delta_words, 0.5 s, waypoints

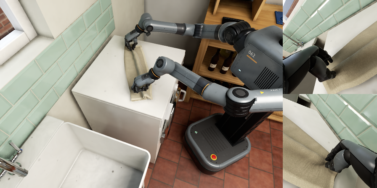R -84 795 1010, -4 100 -2, -98 -5 -17, 0, tips 16 34 124, 24 51 125, 6 51 125, -14 43 56. L -13 777 624, -5 100 -1, 99 5 11, 30, tips 17 -23 124, 26 -70 125, 6 -70 125, -13 -40 67. Camera 825, -1 80 60, 100 2 0

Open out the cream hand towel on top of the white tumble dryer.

R down 1 close 1t505532485i499482492m500485491r500500500 L right 34 up 19 near 8 ccw 3 tipleft 4 close 1t500500500i500500499m500500500r500499500
